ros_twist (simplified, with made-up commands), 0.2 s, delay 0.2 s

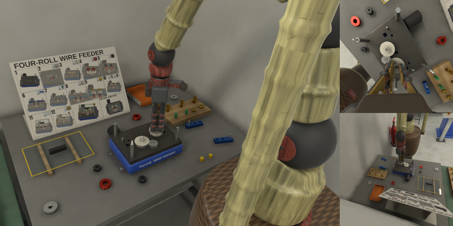R 496 76 127, 0 0 -100, 92 -39 0, 15. Base. Camera -198 441 726, 71 -42 -57, -46 -88 8

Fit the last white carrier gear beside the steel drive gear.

twist: {linear: {x: 0.001, y: 0.001, z: -0.016}, angular: {x: 0.00, y: 0.00, z: 0.00}}
gripper: {position: 0.008}
cmd_vel: {linear: {x: 0.000, y: 0.000}, angular: {z: 0.00}}
